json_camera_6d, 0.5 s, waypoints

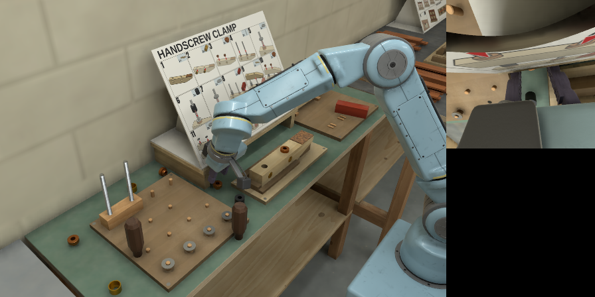R -24 71 990, -23 67 70, 66 -43 62, 35. Base. Camera 665, 0 -82 -57
{"arm": {"position": [-0.024, 0.071, 0.990], "rotation": [-0.717, -0.606, 0.345, 0.659, -0.426, 0.620], "gripper": 0.035}, "base": [0.000, 0.000, 0.000]}

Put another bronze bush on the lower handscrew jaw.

{"arm": {"position": [-0.021, 0.089, 1.003], "rotation": [-0.716, -0.608, 0.344, 0.659, -0.424, 0.622], "gripper": 0.035}, "base": [0.000, 0.000, 0.000]}
